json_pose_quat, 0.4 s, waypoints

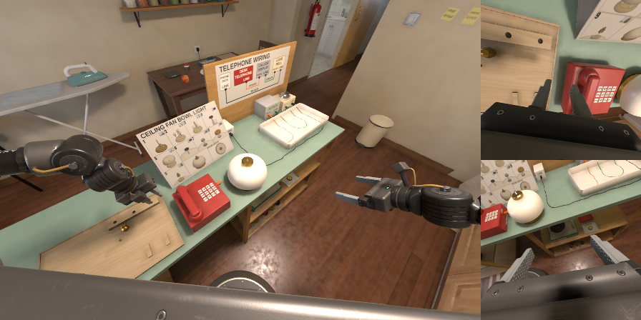R 452 -351 228, 60 47 -64, 61 -79 -1, 110. L 400 363 147, 20 -14 -97, 58 -78 23, 37. Base. Head 5 49. Camera 128 6 707, 66 5 -75, 8 -100 0
{"right": {"position": [0.452, -0.351, 0.228], "rotation": [0.139, -0.858, -0.291, -0.399], "gripper": 0.110}, "left": {"position": [0.400, 0.363, 0.147], "rotation": [0.098, 0.940, 0.319, 0.074], "gripper": 0.037}, "base": [0.000, 0.000, 0.000], "head": [0.079, 0.851]}

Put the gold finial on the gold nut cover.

{"left": {"position": [0.320, 0.500, 0.086], "rotation": [0.007, 0.849, 0.528, 0.004]}}
